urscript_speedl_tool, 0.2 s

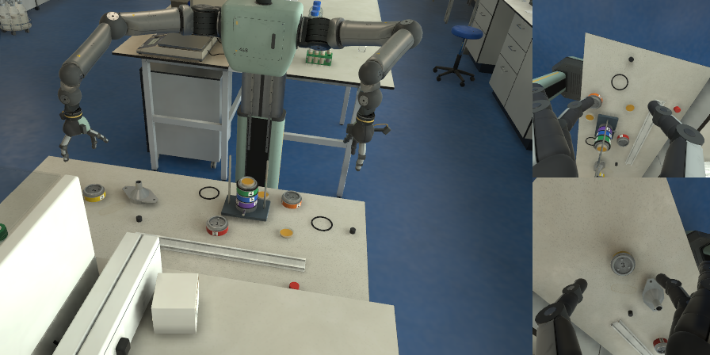R -638 966 1463, -2 100 1, 60 0 80, 101, tips 0 -60 145, 23 102 129, 0 59 147, -23 102 129. L 374 849 1341, -1 100 1, 2 1 -100, 79, tips 0 49 145, 23 -102 129, 0 -48 147, -23 -100 131. Base. Camera 1162, 4 58 81, 100 -7 0

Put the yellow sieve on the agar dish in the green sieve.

speedl(in_tool([-0.076, 0.008, 0.194, -0.02, 0.01, -0.06]), a=5) # right
rq_move(49) # right
set_thumb([0.000, 0.000, 0.000]) # right
set_index([0.000, 0.000, 0.000]) # right
set_middle([0.000, 0.000, 0.000]) # right
set_ring([0.000, 0.000, 0.000]) # right
speedl(in_tool([0.000, 0.000, 0.000, 0.00, 0.00, 0.00]), a=5) # left
rq_move(94) # left
set_thumb([0.000, 0.000, 0.000]) # left
set_index([0.000, 0.000, 0.000]) # left
set_middle([0.000, 0.000, 0.000]) # left
set_ring([0.000, 0.000, 0.000]) # left
set_base([0.000, 0.000, 0.00])
